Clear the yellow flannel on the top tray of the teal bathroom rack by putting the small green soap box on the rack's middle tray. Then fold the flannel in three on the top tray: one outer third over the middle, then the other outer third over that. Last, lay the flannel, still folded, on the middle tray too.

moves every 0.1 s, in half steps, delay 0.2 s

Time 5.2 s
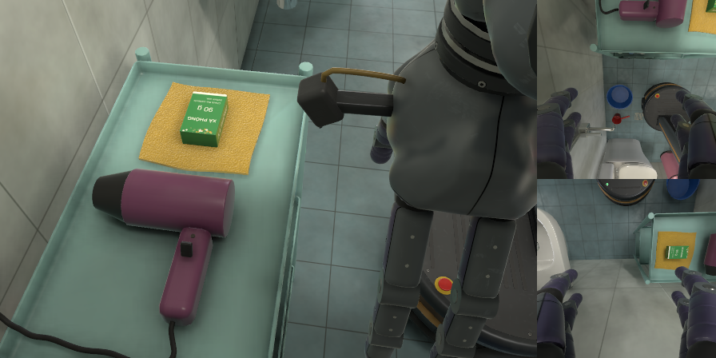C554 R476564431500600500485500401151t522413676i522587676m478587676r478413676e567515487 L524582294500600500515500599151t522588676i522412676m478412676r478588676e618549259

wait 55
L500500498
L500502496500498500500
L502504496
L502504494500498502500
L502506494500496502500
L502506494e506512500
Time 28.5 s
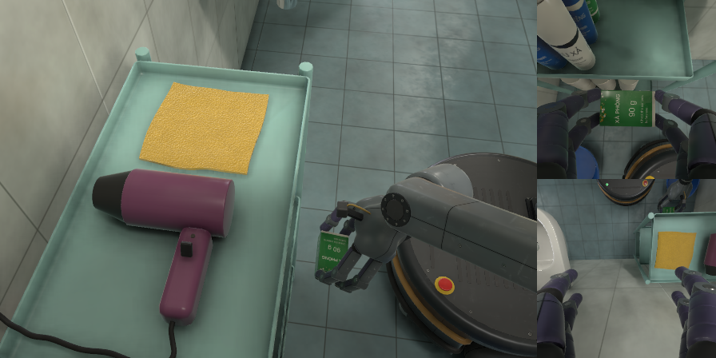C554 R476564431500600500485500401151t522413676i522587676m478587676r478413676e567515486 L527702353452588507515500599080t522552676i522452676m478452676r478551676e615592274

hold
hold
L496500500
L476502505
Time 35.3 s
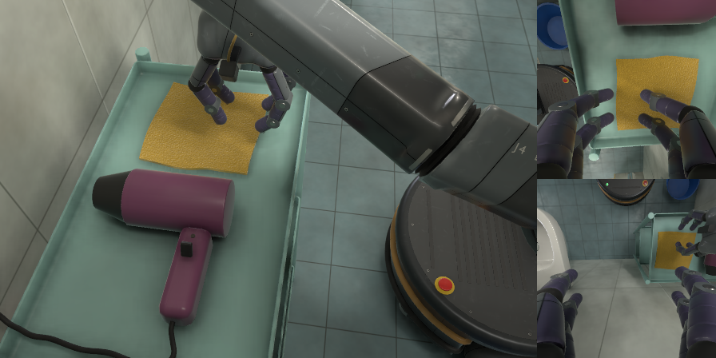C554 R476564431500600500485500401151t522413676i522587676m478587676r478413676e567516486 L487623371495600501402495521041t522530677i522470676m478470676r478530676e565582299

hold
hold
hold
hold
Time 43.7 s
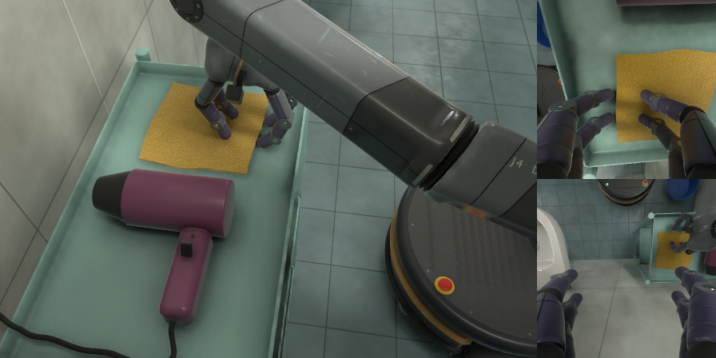C554 R476564431500600500485500401151t522413676i522587676m478587676r478413676e567516486 L488633373495600501403495522041t522530676i522470676m478470676r478530676e567585299

Lt500497500i500502500m500502500r500497501
L500504500t500495499i500508498m500508498r500493499
L496502500t500488497i500518495m500518495r500484496
L494502500500498502500t500481493i500529489m500529489r500473490
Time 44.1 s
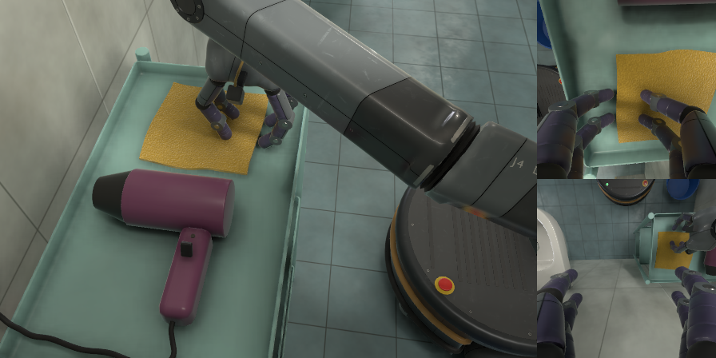C554 R476564431500600500485500401151t522413676i522587676m478587676r478413676e567516486 L488633372495600501403495522040t522530676i522470676m478471676r478530675e567585299

L494502502t500479492i500529488m500530487r500471488
L496500502500500502500t500485495i500521492m500521492r500479492
L496498502t500493499i500508498m500512496r500487496
L494500500502500502500t500495500i500505500m500509498r500490497
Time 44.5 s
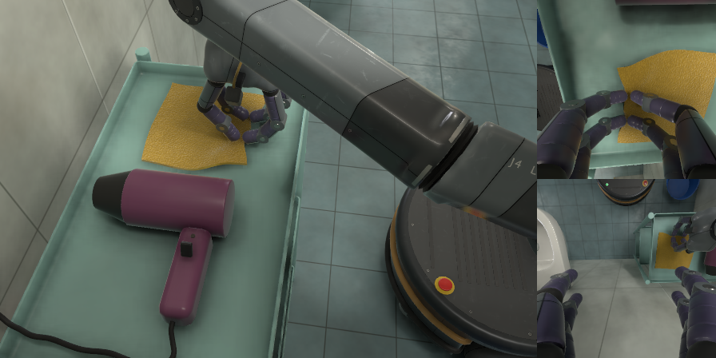C554 R475564431500600500485500401151t522413676i522587676m478587676r478413676e567516486 L487634373494600501402494521000t522511670i522496667m478493669r478510670e567585299

L494500502502500502500m500508498r500490497
L494502500500500504500t500495499i500506499m500508498r500491497
L494500502t500492498i500509497m500511496r500488496
L496500502500500504500t500491497i500510496m500512495r500487495
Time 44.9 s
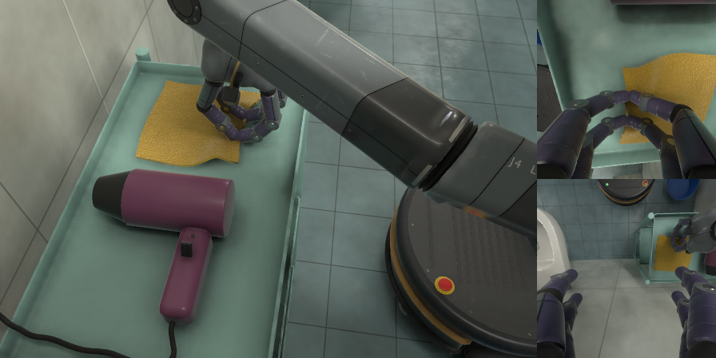C554 R476564431500600500485500401151t522413676i522587676m478587676r478413676e567516486 L486634373493600502403493521000t522511672i522496670m478495670r478509671e567585299

L496500502502500504500t500488495i500514493m500517492r500483492
L496500500502500504500t500485493i500518491m500520490r500479490
L494500500500500506500t500484492i500520490m500522488r500477488
L496500500500500504500t500483492i500521489m500523487r500476487
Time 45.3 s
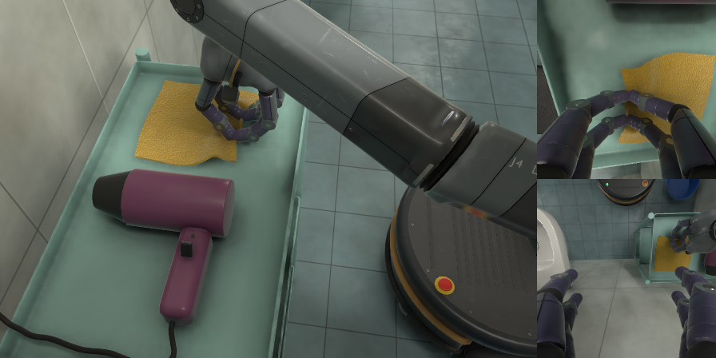C554 R476564431500600500485500401151t522413676i522587676m478587676r478413676e567516486 L485634373490599502403490521000t522510673i522496670m478495672r478508672e567585299

Li500522489m500524487r500475487
hold
L500502500t500482491i500522488
Lm500525487r500474486
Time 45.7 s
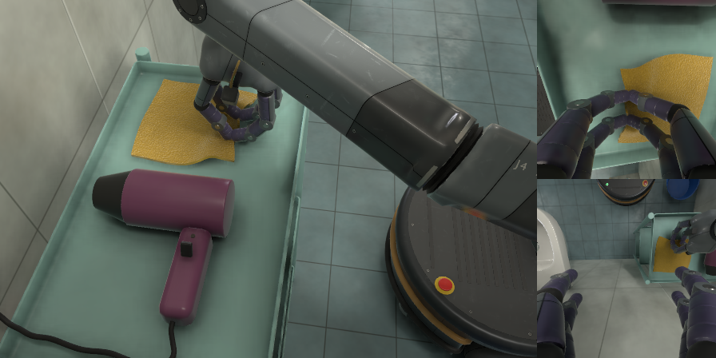C554 R476564431500600500485500401151t522413676i522587676m478587676r478413676e567516486 L484633373487599503403487521000t522509673i522497671m478495672r478508672e568585298

Li500522487m500525486
hold
Lt500481491
Lm500525486
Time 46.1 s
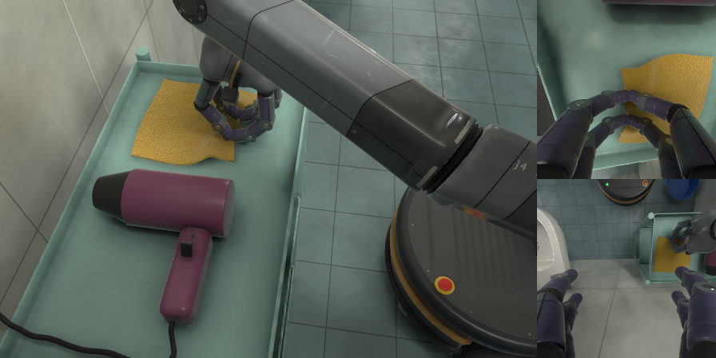C554 R476564431500600500485500401151t522413676i522587676m478587676r478413676e567516486 L484634373487599503403487521000t522510674i522497671m478495672r478508673e568585298

L500498500t500484492i500519490m500521488r500477488
L500492500t500493497i500507497m500509496r500489496
L500488500498500494500t500509501i500486504m500488503r500509502
L500484500498500484500t500511502i500484505m500485504r500511503
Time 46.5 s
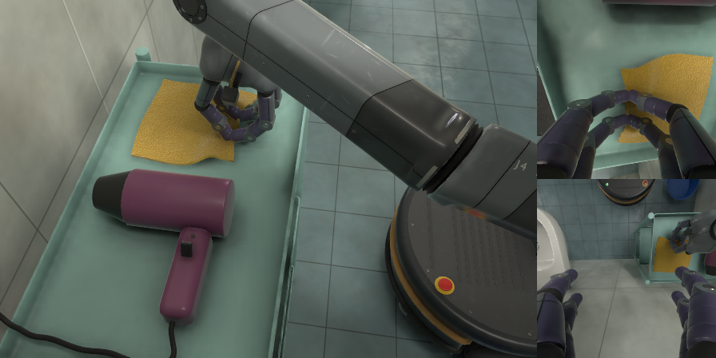C554 R476564431500600500485500401151t522413676i522587676m478587676r478413676e567516486 L484633373487599503403487521000t522509674i522497671m478495672r478508673e568585298

L500484502498500484500t500512501i500483503m500483503r500514502
L500488502t500514501i500482502m500482502r500517502
L500494500
Lm500492500r500508500
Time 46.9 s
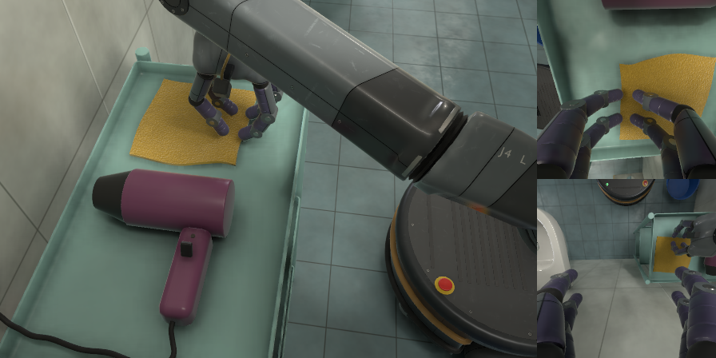C554 R475564431500600500485500401151t522413676i522587676m478587676r478413676e567516486 L484631373496600502402495522018t522520676i522483676m478482676r478518675e565584302

L500498500
Lt500501500
hold
hold
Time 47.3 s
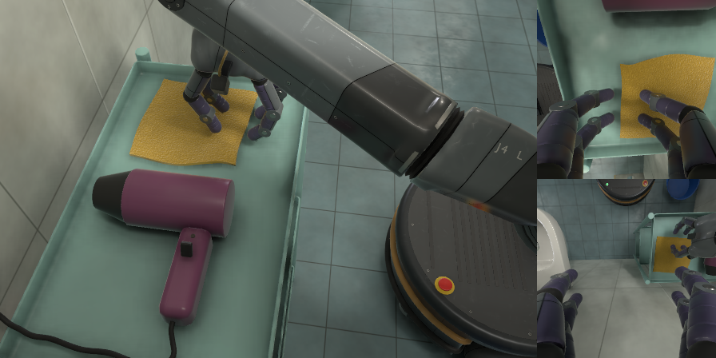C554 R476564431500600500485500401151t522413676i522587676m478587676r478413676e567516486 L484630373496600501402496522040t522530676i522471676m478470676r478530676e564583302

hold
hold
hold
hold
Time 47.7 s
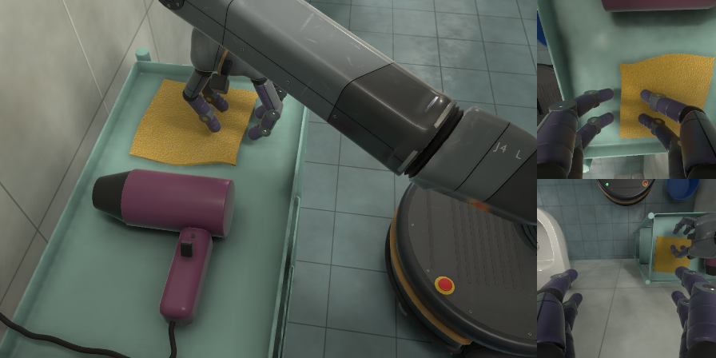C554 R476564431500600500485500401151t522413676i522587676m478587676r478413676e567516486 L484630373496600501402496522040t522530676i522470676m478470676r478530676e564583302

hold
hold
hold
hold
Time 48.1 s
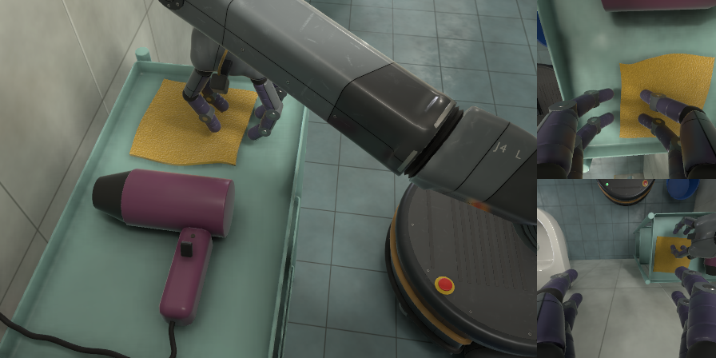C554 R476564431500600500485500401151t522413676i522587676m478587676r478413676e567516486 L484630373496600501402496522040t522530676i522470676m478470676r478530676e564583302

hold
hold
hold
hold
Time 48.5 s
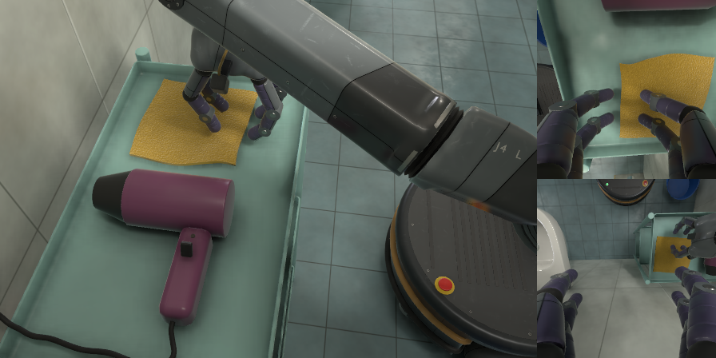C554 R476564431500600500485500401151t522413676i522587676m478587676r478413676e567516486 L484630373496600501402496522040t522530676i522470676m478470676r478530676e564583302

hold
hold
hold
hold
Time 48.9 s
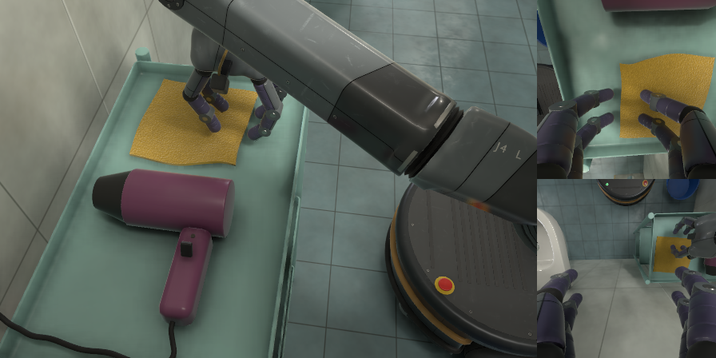C554 R476564431500600500485500401151t522413676i522587676m478587676r478413676e567516486 L484630373496600501402496522040t522530676i522470676m478470676r478530676e564583302

hold
hold
hold
hold
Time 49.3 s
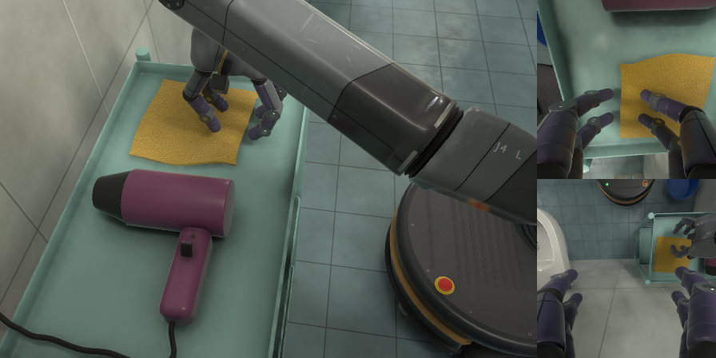C554 R476564431500600500485500401151t522413676i522587676m478587676r478413676e567516486 L484630373496600501402496522040t522530676i522470676m478470676r478530676e564583302

hold
hold
hold
hold
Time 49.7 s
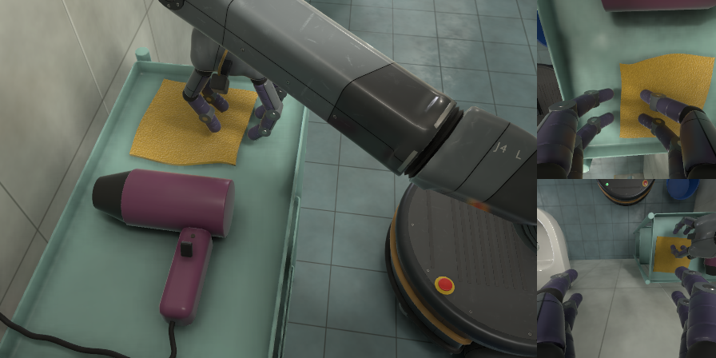C554 R476564431500600500485500401151t522413676i522587676m478587676r478413676e567516486 L484630373496600501402496522040t522530676i522470676m478470676r478530676e564583302

hold
hold
L494508500
L488516502
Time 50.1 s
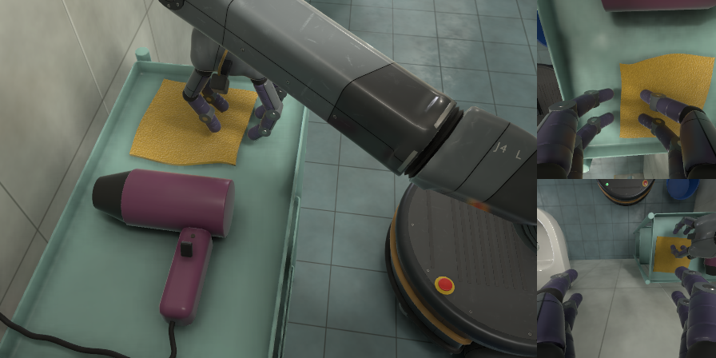C554 R476564431500600500485500401151t522413676i522587676m478587676r478413676e567516486 L484630373496600501402496522040t522530676i522470676m478470676r478530676e564583302

L490518502
L496516502
L500512500
L502506500
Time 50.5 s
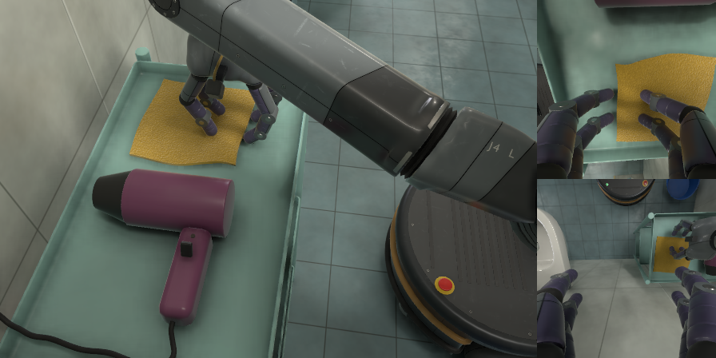C554 R475564431500600500485500401151t522413676i522587676m478587676r478413676e567516486 L483632374496600501402496522040t522530676i522470676m478470676r478530676e564584303

L502506500
Li500499500
hold
hold
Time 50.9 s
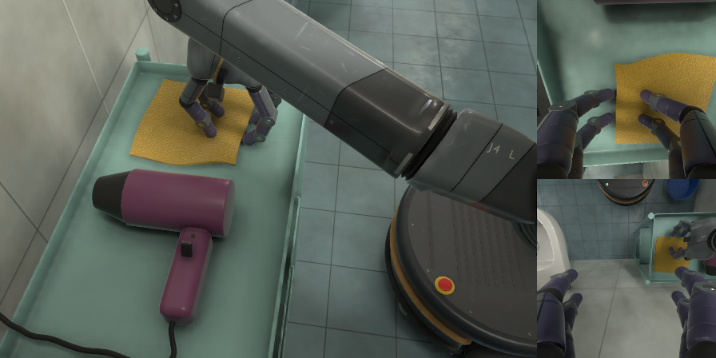C554 R476564431500600500485500401151t522413676i522587676m478587676r478413676e567516486 L483633374496600501402496521040t522530676i522471676m478470676r478530676e564584303

L498506500t500497500i500502500m500503500r500498500
L496506500t500494499i500509498m500509498r500492498
L494506502t500486496i500521494m500521494r500480494
L494506502t500478492i500532487m500531487r500469488
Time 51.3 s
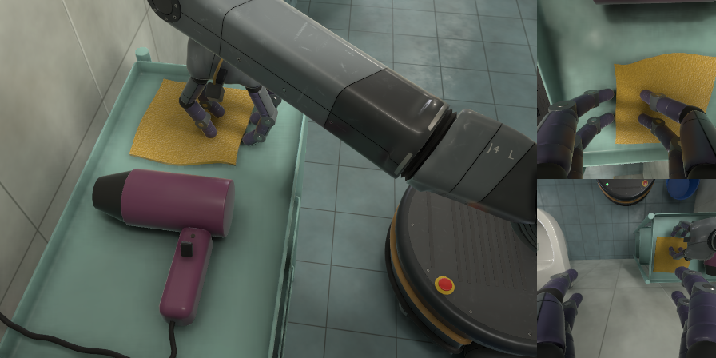C554 R476564431500600500485500401151t522413676i522587676m478587676r478413676e567516486 L482633374496600501402496521040t522529676i522470676m478470676r478529676e564584303

Lt500478492i500530487m500530487r500470488
L496502500t500484494i500521491m500521491r500479491
L494500502500500502500t500488496i500515494m500513496r500488496
L494502502t500487496i500517494m500514495r500486495
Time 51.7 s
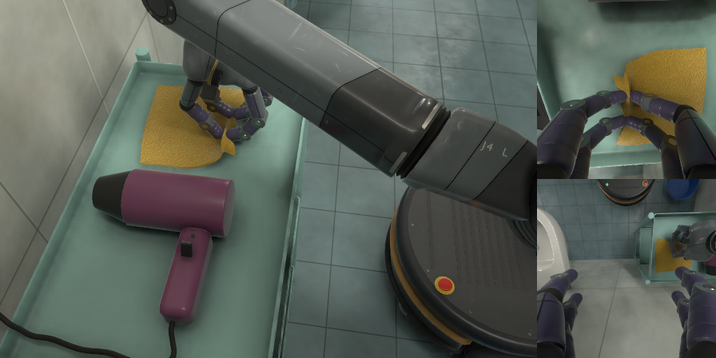C554 R475564431500600500485500401151t522413676i522587676m478587676r478413676e567516486 L481634374496600501402496522002t522513671i522492669m478494668r478506668e563584304

L494502500
L494502500500500502500t500485494i500520491m500517492r500483492
L494504500t500484493i500522490m500519491r500481491
L494504500502500502500t500483492i500522489m500520490r500480490
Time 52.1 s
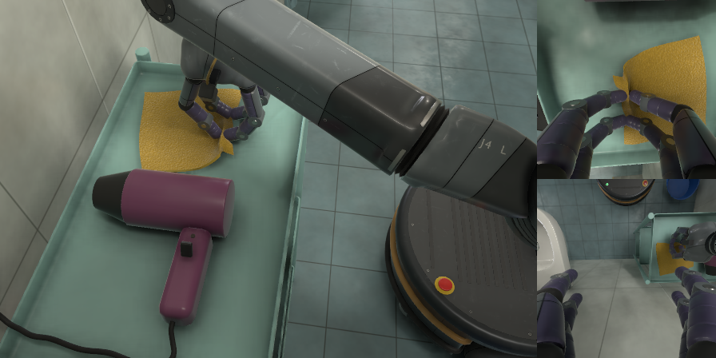C554 R476564431500600500485500401151t522413676i522587676m478587676r478413676e567516486 L480634374495600501402495522002t522513673i522492671m478493670r478507670e563584305

L494504500502500504500t500482492i500523489m500521490r500479490
L494504500i500524488m500522489r500479489
L496504500500500502500
Lt500481491r500478488
